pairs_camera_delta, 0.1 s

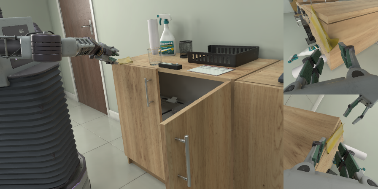R -169 -218 1501, 46 16 88, 12 -99 11, 40. L -192 -275 1746, 89 41 -19, -30 85 44, 57. Camera 1091, -11 -94 -31

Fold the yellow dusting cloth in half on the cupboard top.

R: position x=-7 y=-3 z=-14 rotation rx=+0.0 ry=-0.2 rz=+0.1 grip=+1 | L: position x=+3 y=-1 z=+7 rotation rx=+0.1 ry=+1.4 rz=-0.4 grip=+6
